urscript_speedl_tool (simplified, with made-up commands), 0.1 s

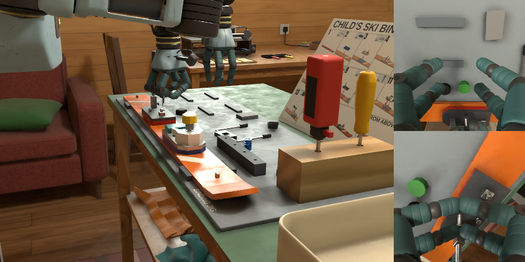R -71 254 1057, 0 100 0, -65 0 -76, 0, tips 18 -5 108, 19 6 108, -19 8 110, -19 -7 110. L 60 211 1142, 0 100 0, 34 0 -94, 39, tips 19 28 131, 19 -28 131, -19 -28 131, -19 28 131. Base. Camera 1140, 0 30 95, 100 0 0

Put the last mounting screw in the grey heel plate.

right: speedl(in_tool([0.000, 0.000, 0.010, 0.00, 0.00, 0.00]), a=5)
right: rq_move(255)
right: set_thumb([0.000, 0.000, 0.000])
right: set_index([0.000, 0.000, 0.000])
right: set_middle([0.000, 0.000, 0.000])
right: set_ring([0.000, 0.000, 0.000])
left: speedl(in_tool([0.000, 0.000, 0.000, 0.00, 0.00, 0.00]), a=5)
left: rq_move(163)
left: set_thumb([0.000, 0.000, 0.000])
left: set_index([0.000, 0.000, 0.000])
left: set_middle([0.000, 0.000, 0.000])
left: set_ring([0.000, 0.000, 0.000])
set_base([0.000, 0.000, 0.00])
